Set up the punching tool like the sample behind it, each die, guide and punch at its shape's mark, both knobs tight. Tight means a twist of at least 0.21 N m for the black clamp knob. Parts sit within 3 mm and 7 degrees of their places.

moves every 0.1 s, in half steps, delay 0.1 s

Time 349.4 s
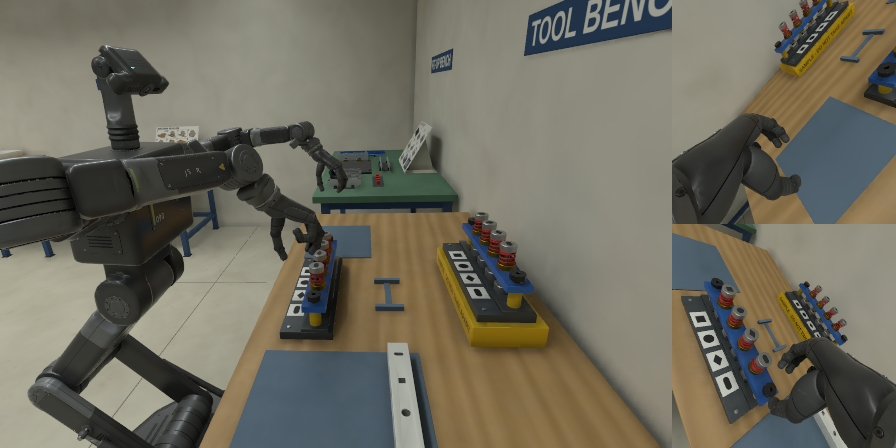C521 R474581422501600501589498546044t515517624i523576626m506576625r490540566l478539559e406531347 L492586569501600500407501537050t515486624i524420625m506420625r490460566l479461560e399546609

R462484396498522502500
R462484396500522502500
R464484396500520502500
R464486398500518500500
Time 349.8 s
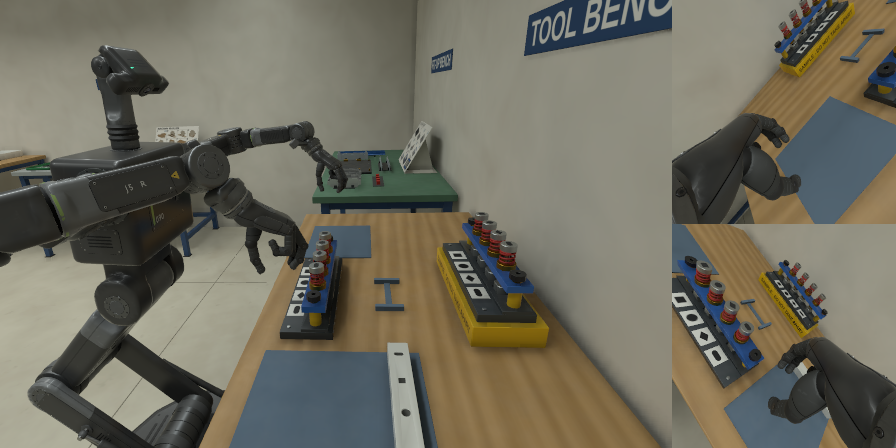C521 R467578402501600501595499532044t515517624i523576626m506576625r490540566l478539559e388539339 L492586569501600500407501537050t515486624i524420625m506420625r490460566l479461560e399546609

R465486404498516502500
R468488415498512502500
R477490436498508500500
R486494459
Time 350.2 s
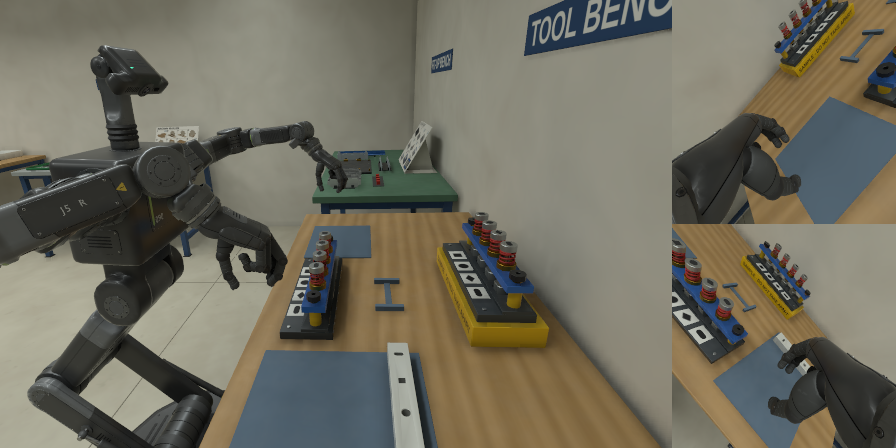C521 R460576385501600501597499523044t515517624i523576626m506576625r490540566l478539559e374547337 L492586569501600500407501537050t515486624i524420625m506420625r490460566l479461560e399546609

hold
R501498496500500502500
hold
hold
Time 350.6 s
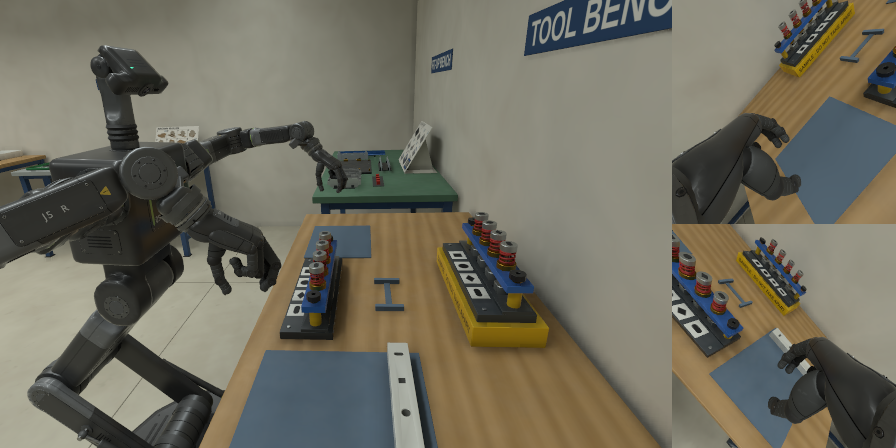C521 R460575383500600500597500523044t515517624i523576626m506576625r490540566l478539559e373548337 L492586569501600500407501537050t515486624i524420625m506420625r490460566l479461560e399546609

hold
hold
hold
R502500502
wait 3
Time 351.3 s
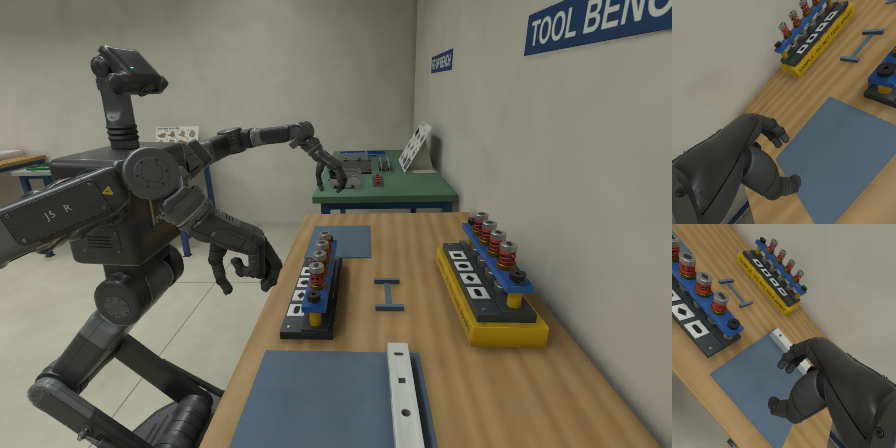C521 R460576383500600500597500523044t515517624i523576626m506576625r490540566l478539559e373548337 L492586569501600500407501537050t515486624i524420625m506420625r490460566l479461560e399546609

hold
hold
hold
hold
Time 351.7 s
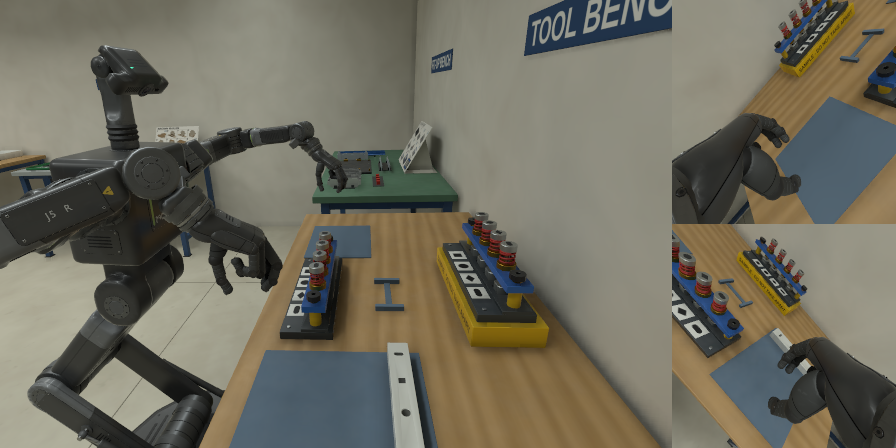C521 R460576383500600500597500523044t515517624i523576626m506576625r490540566l478539559e373548337 L492586569501600500407501537050t515486624i524420625m506420625r490460566l479461560e399546609

hold
hold
hold
hold
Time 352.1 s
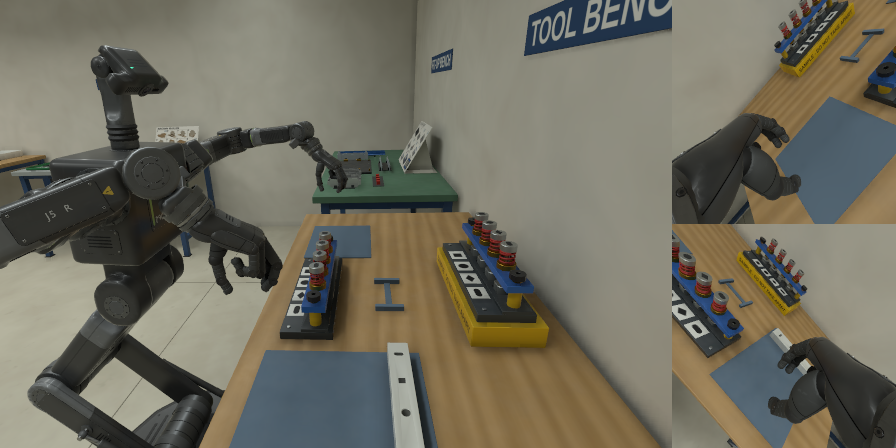C521 R460576383500600500597500523044t515517624i523576626m506576625r490540566l478539559e373548337 L492586569501600500407501537050t515486624i524420625m506420625r490460566l479461560e399546609

done
